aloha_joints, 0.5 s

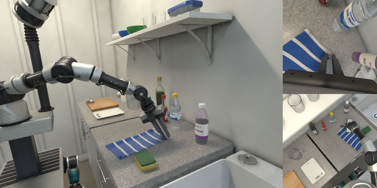R joints -50 70 28 54 -31 35 -60, 376 701 24, 14 43 -89, 67 62 40, 18. Torso joints 250. Camera 1058 249 438, -88 42 -22, 44 89 -7
[-0.865, 1.223, 0.480, 0.936, -0.546, 0.615, -1.047, 0.14, 0.250]

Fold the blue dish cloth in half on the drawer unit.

[-0.893, 1.331, 0.523, 0.685, -0.524, 0.743, -1.141, 0.27, 0.249]
